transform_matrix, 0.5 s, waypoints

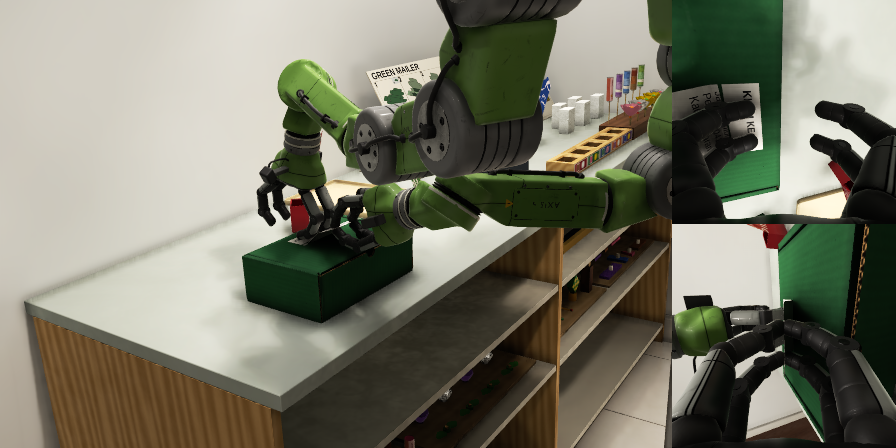R 489 -38 918, 93 -17 -34, -34 1 -94, 0, tips 19 -5 145, 18 6 145, -18 5 146, -18 -5 146. L 612 -42 889, 24 0 -97, 97 0 24, 52, tips 19 35 134, 18 -33 133, -18 -33 133, -18 34 134. Base. Camera -251 848 1297, 62 -72 -31, -77 -63 -7
right matrix: -0.161 -0.342 0.926 0.489 -0.986 0.011 -0.168 -0.038 0.048 -0.940 -0.339 0.918; gripper: 0.000; thumb: 0.019 -0.005 0.145; index: 0.018 0.006 0.145; middle: -0.018 0.005 0.146; ring: -0.018 -0.005 0.146
left matrix: -0.003 0.971 0.238 0.612 1.000 0.004 -0.005 -0.042 -0.005 0.238 -0.971 0.889; gripper: 0.052; thumb: 0.019 0.035 0.134; index: 0.018 -0.033 0.133; middle: -0.018 -0.033 0.133; ring: -0.018 0.034 0.134
base: 0.000 0.000 0.000

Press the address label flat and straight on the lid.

right matrix: -0.161 -0.340 0.927 0.488 -0.986 0.012 -0.167 -0.037 0.046 -0.940 -0.337 0.920; gripper: 0.001; thumb: 0.019 -0.009 0.146; index: 0.018 0.010 0.146; middle: -0.018 0.008 0.147; ring: -0.018 -0.009 0.147
left matrix: -0.003 0.970 0.242 0.612 1.000 0.004 -0.003 -0.041 -0.003 0.242 -0.970 0.884; gripper: 0.055; index: 0.018 -0.036 0.136; middle: -0.018 -0.036 0.135
